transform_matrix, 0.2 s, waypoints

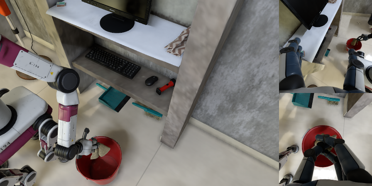R 238 -453 46, 59 -2 -81, 19 -97 16, 0, tips 0 6 141, 23 -16 138, 0 18 152, -23 -16 138. L 475 78 665, 43 -68 -59, -90 -37 -23, 126, tips 0 76 145, 23 -74 147, 0 -74 147, -23 -74 147. Camera -19 -874 1083, 53 31 -79, 54 -84 3
right matrix: 0.787 0.186 0.589 0.238 0.242 -0.970 -0.017 -0.453 0.568 0.155 -0.808 0.046; gripper: 0.000; thumb: 0.000 0.006 0.141; index: 0.023 -0.016 0.138; middle: 0.000 0.018 0.152; ring: -0.023 -0.016 0.138
left matrix: 0.063 -0.901 0.430 0.475 -0.633 -0.369 -0.681 0.078 0.771 -0.230 -0.593 0.665; gripper: 0.126; thumb: 0.000 0.076 0.145; index: 0.023 -0.074 0.147; middle: 0.000 -0.074 0.147; ring: -0.023 -0.074 0.147

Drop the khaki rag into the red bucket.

right matrix: 0.796 0.210 0.567 0.231 0.258 -0.966 -0.004 -0.452 0.547 0.149 -0.823 -0.015; thumb: 0.000 0.023 0.127; middle: 0.000 -0.017 0.136; ring: -0.023 -0.016 0.139
left matrix: 0.062 -0.900 0.431 0.475 -0.633 -0.369 -0.680 0.078 0.772 -0.230 -0.593 0.665
